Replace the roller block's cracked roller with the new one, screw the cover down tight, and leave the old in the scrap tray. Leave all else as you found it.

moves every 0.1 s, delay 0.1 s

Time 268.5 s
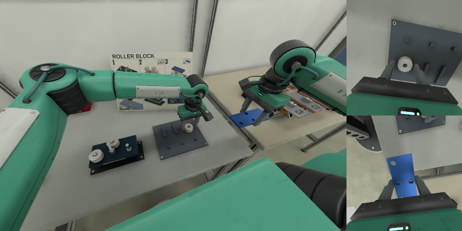C546 R573582325500600500469500595059e651561289 L519610337500600500405500469054e432539308

L499503499
hold
hold
L499498499501500500460
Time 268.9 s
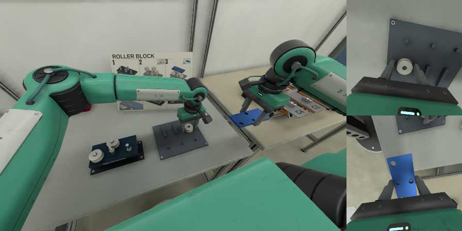C546 R573582325500600500469500595059e651561289 L519613336500600500405500469054e432540308

L499498499501500500460
L499499499500500500460
L500499499500500500490
L500499499500500500490
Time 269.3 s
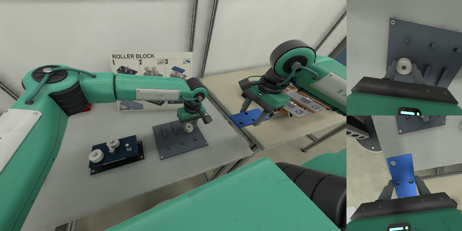C546 R573582325500600500469500595059e651561289 L519613337500600500405500469041e432540308

L499499498500500500490
L499499498
hold
hold
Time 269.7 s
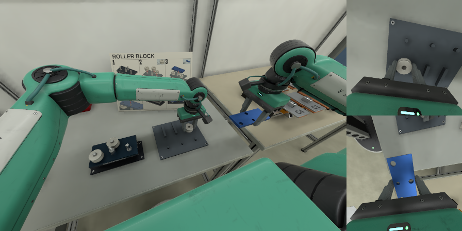C546 R573582325500600500469500595059e651561289 L519613336500600500405500469041e432540308

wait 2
L499493498
L498486497
L495475496
L491466493
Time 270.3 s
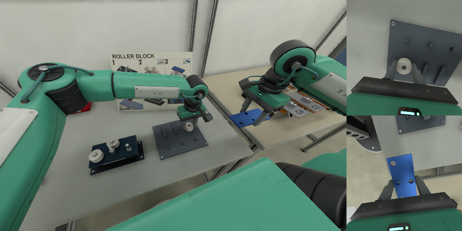C546 R573582325500600500469500595059e651561289 L519609336500600500405500469041e431539308

L483459488
L474458484
L465462480e465476486
L458469478
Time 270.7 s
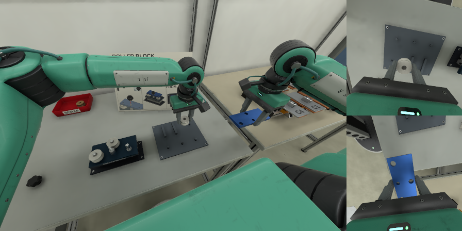C546 R573582325500600500469500595059e651561289 L510592331500600501405500469041e423530305

L455480476
L453490474
L451497473
L451499473
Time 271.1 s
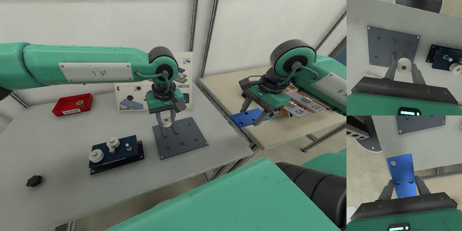C546 R573582326500600500469500595059e651561289 L491585321500600501405500469041e404524297

L452501474e456501475
L454502475e457501472
L455502474e458504470
L457503474e459507469
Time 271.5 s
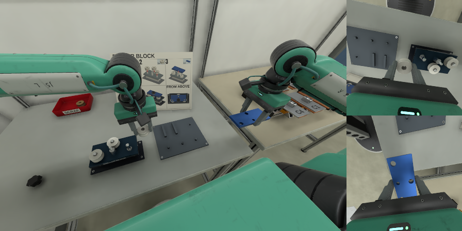C546 R573582326500600500469500595059e651561289 L473585311500600501405501469041e384524285

L466507479e470508476
L478512487
L489511494
L496507498
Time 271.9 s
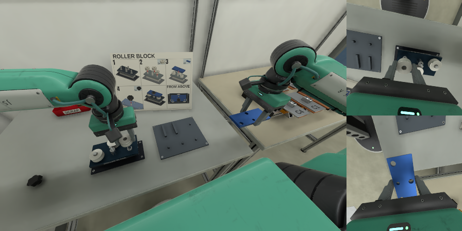C546 R573582326500600500469500595059e652561289 L459589303500600500405500469041e371527275

L498503499
hold
hold
hold
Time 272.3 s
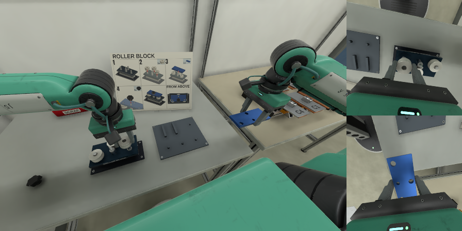C546 R573582326500600500469500595059e652561289 L458591303500600500405500469041e370528275

hold
L500500499
L499502500
L499504500
L500505499
L500505498
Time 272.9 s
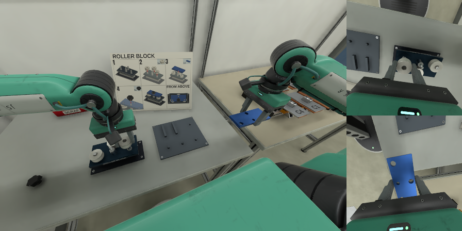C546 R573582326500600500469500595059e651561289 L458592303500600500405500469041e370529275

L500504498
L499504499
L499505498
L499506497
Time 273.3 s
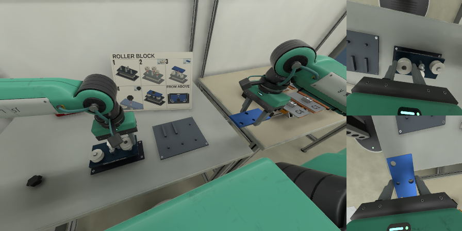C546 R573582326500600500469500595059e651561289 L458594303500600500405500469041e370530275

L499505497
L499505497
L499505497
L498505497
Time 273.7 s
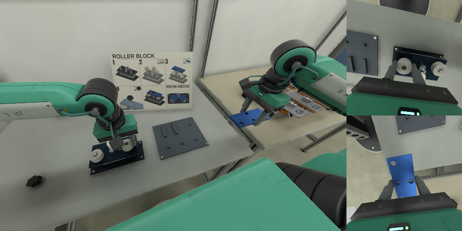C546 R573582326500600500469500595059e651561289 L458596303500600501405500469041e370532276

L498505497
L498506497
L498506497
L498505497
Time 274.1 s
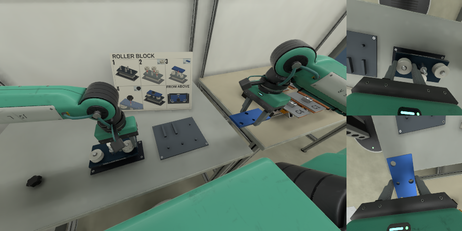C546 R573582326500600500469500595059e651561289 L458599303500600501405500469041e369533276

L498504497
L498503497
hold
hold
L499499499500500500500
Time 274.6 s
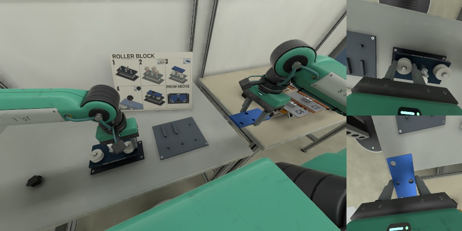C546 R573582326500600500469500595059e651561289 L458600303500600501405500469041e369534276

hold
hold
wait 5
R494500497 L500499499500500500514
R486501495
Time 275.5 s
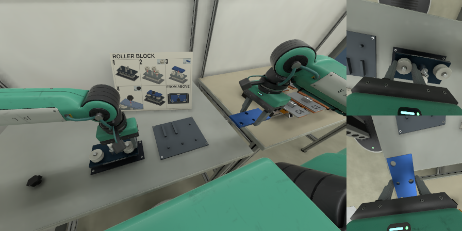C546 R573582326500600500469500595059e651561289 L458600303500600501405500469041e369534277

R472500494 L499494498
R461498494 L498487498
R454498493 L498475498500500500500
R450499490 L496466498
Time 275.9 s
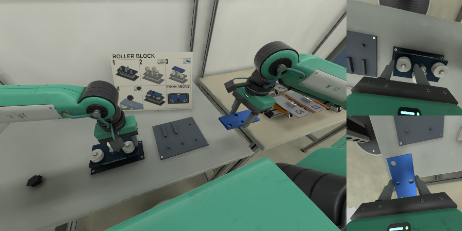C546 R563583324500600500469500595059e648554298 L458597303500600501405500469055e369533276

R448499490e465459545 L485470495
R446500490 L471480490500499500500
R444501489 L458490484500498500500e470501460
R445502488 L451496481500498500500
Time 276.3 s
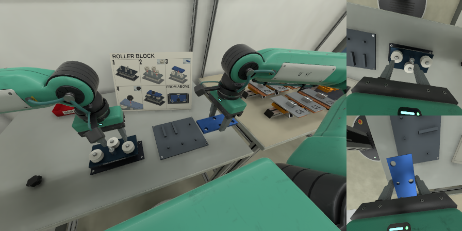C546 R541583320500600500469500595059e632536317 L452586301500600500405500468055e364529268

R446501489e442468537 L450499480499498500500
R446499491e439471533 L451500482499498500500
R445498491e436474529 L451502484500498500500
R444497491e434477524 L451503484500498501500
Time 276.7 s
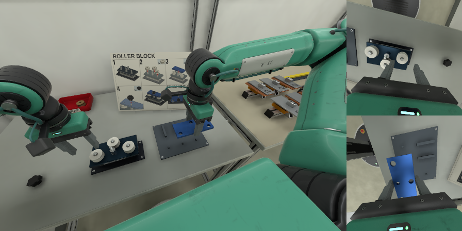C546 R515584315500600500469501595059e609522334 L428585293501600500406501465055e351533246

R444497490501500501500e434481519 L450501484500497501500
R446498488e436486514 L450498484
R447499489e437489510 L449499483500498500500
R448499491e441492506 L449502482500497500500
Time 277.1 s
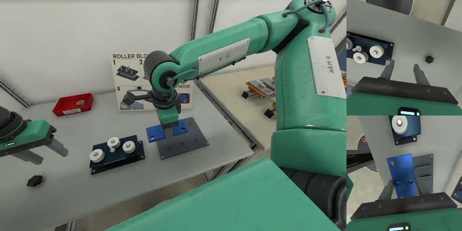C546 R492584311501600500469500595059e580514342 L406586286501600500407501462055e343541222

R449498492e443494502 L451504483500497501500
R448498492e444497500 L455508484500498501500
R446497492e444498497 L465521488500498501500
R446496493e445499494 L476533491499497501500
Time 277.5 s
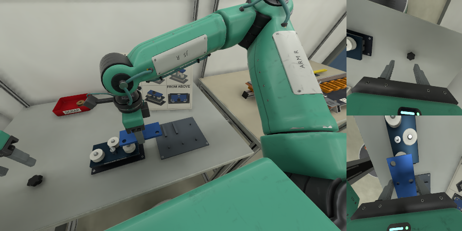C546 R469584308501600500469500595059e556510344 L386589279501600500409501458055e342549200

R449496493e449501492 L488533495
R455499493e455503491 L498524498
R468506494 L502514499501499501500
R480511496 L502507500
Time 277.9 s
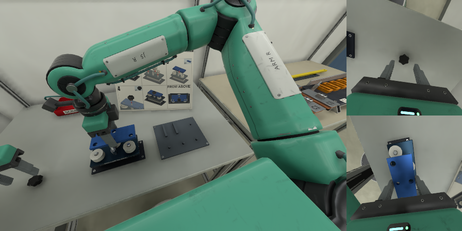C546 R448584304501600500469500595059e534510340 L381602277500600499410500456055e343553193

R492510498 L501502500
R498507499 L501500500
R501503500500500500500
R501500500
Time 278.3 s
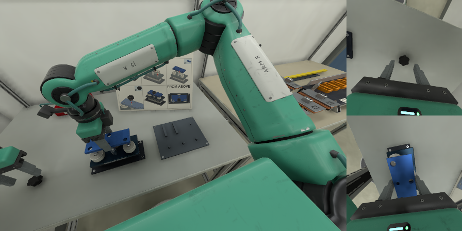C546 R444589303500600500469500595059e528513340 L381604278500600500410500456055e343554193

hold
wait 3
R502499499 L502498500
R503499500 L503498500
hold
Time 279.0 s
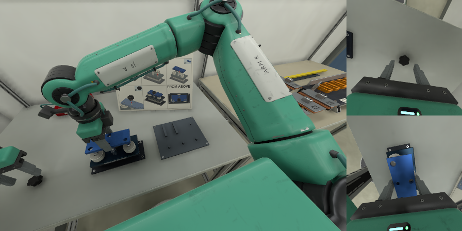C546 R444589304500600500469500595059e528513340 L381603278500600500410500456055e343554193

R502498500
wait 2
R501499499
R501501499
R501503500
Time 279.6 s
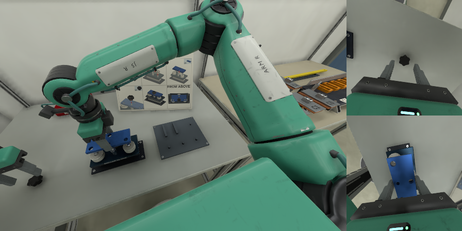C546 R445589304500600500469500595059e528513340 L381603278500600500410500456055e343554193

R501503500
R501503499
R502504498
R502504498
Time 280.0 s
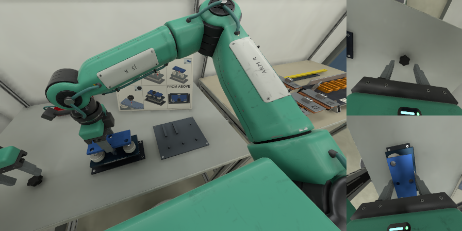C546 R445591304500600500469500595059e527514340 L381603278500600500410500456055e343554193

R501504499
R501504500
R501504500
R501504499
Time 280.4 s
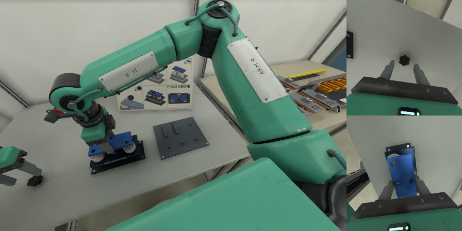C546 R445593304500600500469500595059e527515341 L381603278500600500410500456055e343554193

R502503499
R502503500
R502504500
R501503499
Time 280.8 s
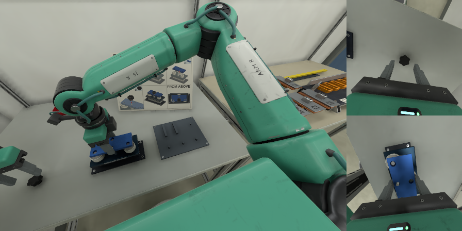C546 R445595304500600500469500595059e527516341 L381603278500600500410500456055e343554193

hold
hold
R501499499
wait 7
R501499499500500500517 L500503500
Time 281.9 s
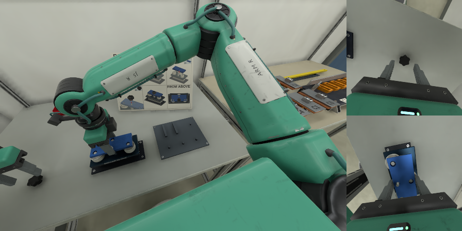C546 R445596304500600500469500595059e526517341 L381603278500600500410500456055e343554193

R501498499 L499508500
R501494500 L499512500500499500500
R501487500 L501515500
R502476500 L502515500
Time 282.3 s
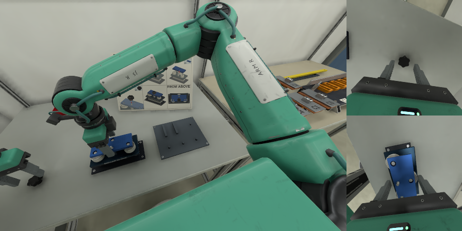C546 R445595304500600500469500595076e526516341 L381607278500600500411500455055e343554193

R506468501 L502513500500500500500
R520471502 L502510499
R536480503 L502506499
R549489503 L502503499
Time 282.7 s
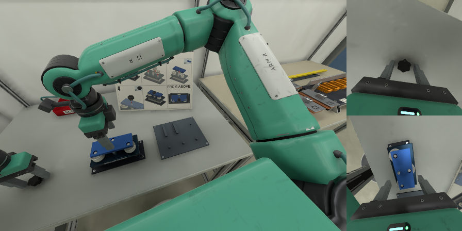C546 R450583304500600500469500595076e532512340 L381613278500600500411500455055e343555194

R554496504e549496506 L502500499500500500460
R555500504e551498504 L501499499500500500460
R555500503 L500498500500500500460
R554498503 L500499500500500500490
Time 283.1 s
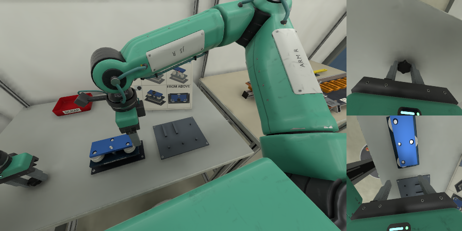C546 R472581306500600500469500595076e553509343 L381614278501600500411500455035e343556193

R554497504 L501499500500500500490
R554496504e556506494 L502499499500500500490
R553496503e557507490
R554496502e559512487
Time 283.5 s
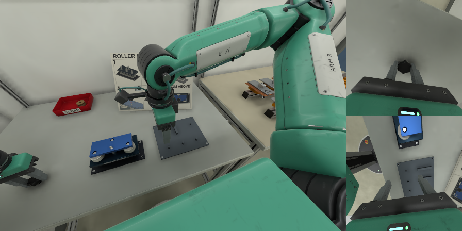C546 R495580308500600500469499595076e578512342 L381614278501600500411501455035e343556193

R555496502e562517484
R555497503e561520480
R553498503e559523476
R542499502e546520478
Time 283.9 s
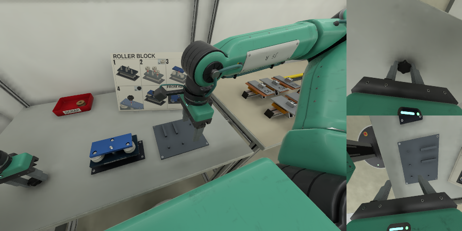C546 R518579310500600500469500595076e604518335 L381614278501600500411501455035e343556193

R529499502
R517499501
R509499500
R505499500
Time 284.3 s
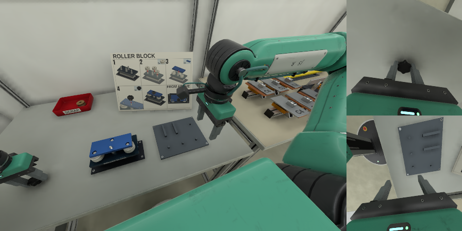C546 R529578311500600500469500595076e620525327 L381614278501600500411501455035e343556193

hold
hold
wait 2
L500493499
L500485499500499500500
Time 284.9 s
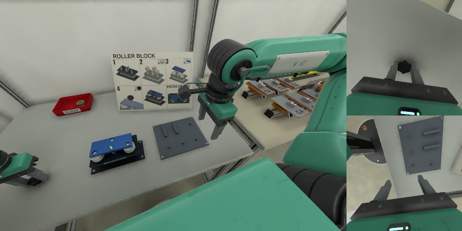C546 R529578311500600500469500595076e621526327 L381614278501600500411501455035e343556193

L503475500500491501500
L508469500500482501500
L513467503500469500500
L517469504500459500500e498489516
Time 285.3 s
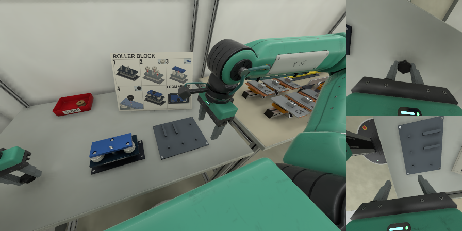C546 R529578311500600500469500595076e621526327 L381606278500600500415500447035e343554194

L518471506500455500500e498486518
L519472506500453500500e499486521
L521474506500452500500e500486524
L523478506500453500500e501485525
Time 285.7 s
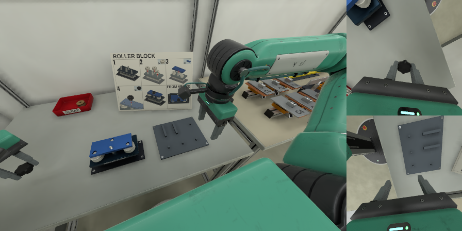C546 R529579311500600500469500595076e621526327 L389592281500600500469500405035e342549202

L525482508500454499500e502484526
L527486508500453499500
L529490508500453500500
L530493508500453500500
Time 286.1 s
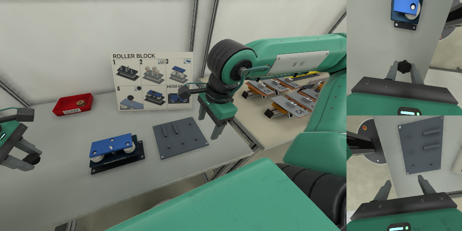C546 R529578311500600500469500595076e621526327 L400584284500600500537499407035e342542212

L530496508500453500500e506483529
L531499508501453500500e508481529
L533499509501453500500e510481532
L534499510500453500500e513480535
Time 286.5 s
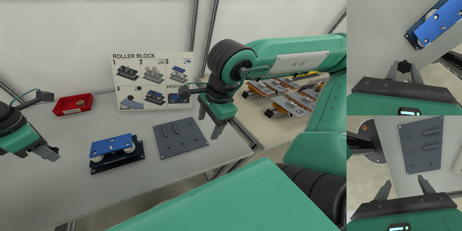C546 R529578311500600500469500595076e621526327 L413583288500600500589500454035e345535225

L533498512500453500500e515479535
L533498512500453500500e517479534
L534498510501453499500e519479532
L534499510501453500500e521477531
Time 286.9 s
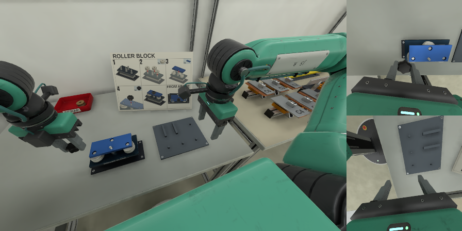C546 R529578311500600500469500595076e621526327 L427582293500600500598500522035e351526240

L533500510500454500500e523477530
L532501510500453499500e524479528
L524506507500456499500e519484520
L515510504501461500500
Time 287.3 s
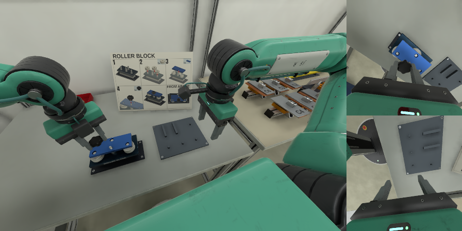C546 R529579311500600500469500595076e620526326 L441583298500600500560500580035e361516253

L508511500501473500500
L503508499500484500500
L500504499500493500500
hold
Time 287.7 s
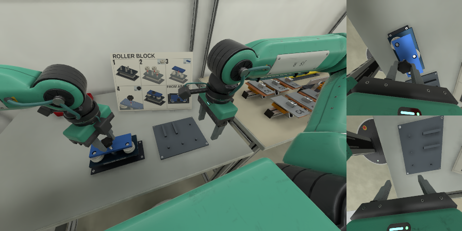C546 R529578311500600500469500595076e620526327 L446587299500600500522500598035e365512257

hold
hold
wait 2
L498500498
hold
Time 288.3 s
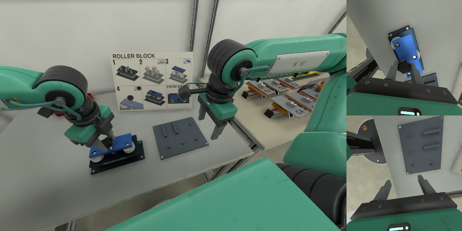C546 R529578311500600500469500595076e620526326 L446587299500600500521500598035e365512257

hold
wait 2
L501500499
L501502499
L501503499
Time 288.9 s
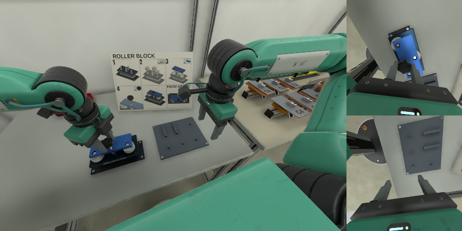C546 R529578311500600500469500595076e620526326 L445588299500600500521500598035e365513257

L500504498
L499504498
L499504499
L499504499
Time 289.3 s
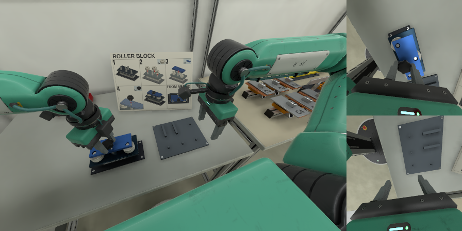C546 R529578311500600500469500595076e620526326 L445590299500600500521500598035e365513258

L499504498
hold
hold
L498501498500521500500
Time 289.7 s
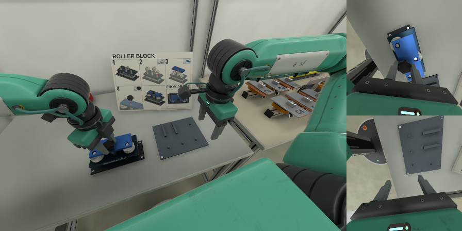C546 R529579311500600500469500595076e620526326 L445591299500600500521500598035e365514258

L498501499500543500500
L498500499500551500500e496514504
L498500499500552500500
L498500499500553501500
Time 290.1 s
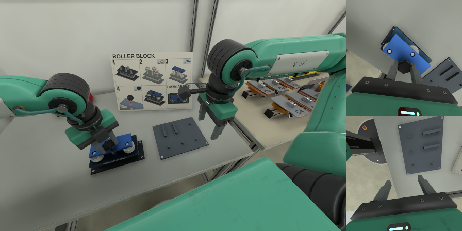C546 R529579311500600500469500595076e620526327 L445591299500600500565499576035e363518259

L499500499500553501500e497513505
L499500499500552500500
L499500499500553501500
L499501499500553501500e498511504
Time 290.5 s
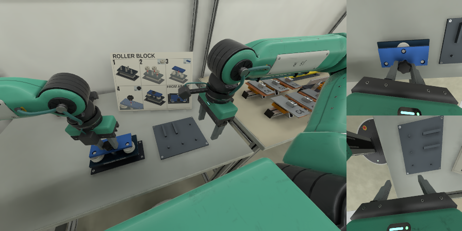C546 R529578311500600500469500595076e620526327 L445591299500600500600500499035e361524261

L499501499500552501500
L499501499500552501500
L499501499500552501500e497512504
L499501499500552500500
